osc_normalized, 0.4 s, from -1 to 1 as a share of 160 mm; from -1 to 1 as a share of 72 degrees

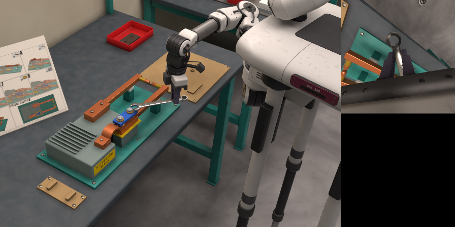R 505 122 990, -1 0 -100, -87 50 1, 16. Base. Camera -383 1175 2044, 51 -59 -63, -73 -68 5

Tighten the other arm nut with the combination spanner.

[-0.105, 0.222, 0.090, 0.000, -0.001, -0.046, 0.80, 0.001, -0.001, -0.001]
